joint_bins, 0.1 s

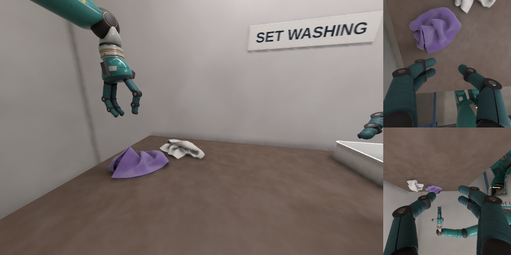R joints 92 74 -100 71 -18 74 -12, 501 -267 211, -9 77 -64, -99 -12 0, 43, tips 0 -31 146, 12 29 147, -12 30 147. L joints 116 68 -117 75 -52 73 -72, 535 327 237, 0 -14 -99, 1 -99 14, 44, tips 0 31 146, 12 -30 147, -12 -31 147. Torso joints 484. Base. Head 15 15. Camera 198 24 290, 93 25 -26, 26 -97 0

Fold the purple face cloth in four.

128 128 128 128 128 128 128 88 128 128 128 128 128 128 128 128 128 128 128 128 128 128 128 127 89 128 128 128 128 128 128 128 128 128 128 128 128 128 128 128
